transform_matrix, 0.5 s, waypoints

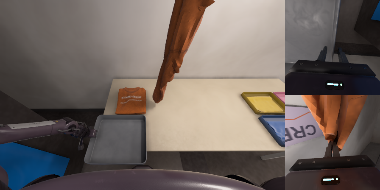R 658 -193 1046, 74 67 0, -67 74 0, 3. L 387 370 60, 17 0 -99, 0 100 0, 36. Base. Head 0 50. Camera 134 1 845, 64 0 -77, 0 -100 0
right matrix: 0.002 -0.671 0.741 0.658 -0.001 0.741 0.671 -0.193 -1.000 -0.002 0.000 1.046; gripper: 0.003
left matrix: -0.986 0.003 0.167 0.387 0.003 1.000 0.000 0.370 -0.167 0.001 -0.986 0.060; gripper: 0.036
base: 0.000 0.000 0.000
head: 0.001 0.874

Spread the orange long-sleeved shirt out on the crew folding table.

right matrix: 0.004 -0.671 0.741 0.657 0.001 0.741 0.671 -0.193 -1.000 -0.002 0.004 1.047; gripper: 0.004
left matrix: -0.986 0.002 0.168 0.377 0.003 1.000 0.001 0.371 -0.168 0.001 -0.986 0.128
